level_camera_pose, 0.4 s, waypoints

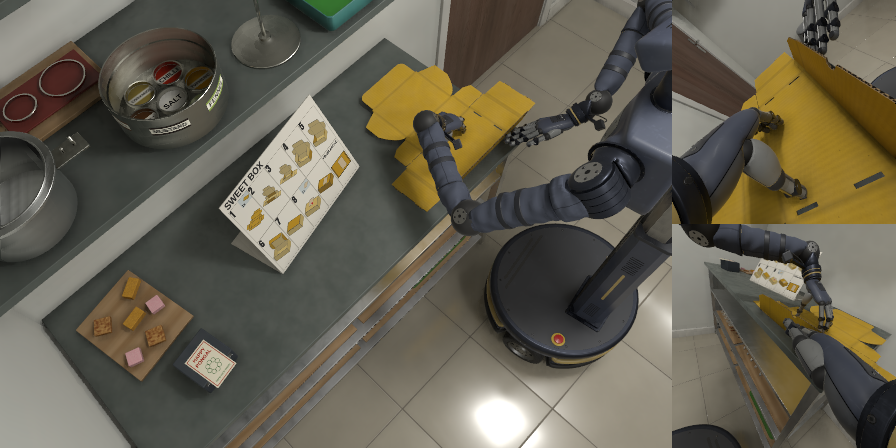R 478 1553 1000, -30 86 -41, -95 -28 11, 26, tips 55 104 75, 26 140 101, 5 150 106, -16 144 99, -40 121 88. L 221 1556 1062, 1 100 2, -71 2 -70, 96, tips 15 12 123, 21 -105 124, 4 -106 125, -13 -107 122, -28 -105 102. Base. Camera 2392, -8 89 45, 100 9 0
R620888500470586459405472511026t500500500i500500500m500500500r500500500l500500500 L555889515501600502429502430096t500500500i500500500m500500500r500500500l500500500 B500500500

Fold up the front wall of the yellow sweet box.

R617882502482583448402489516026i500503496m500503496r498502497l499502497 L555891515500600500429500430096t500498500i500499500m499499501l500499500
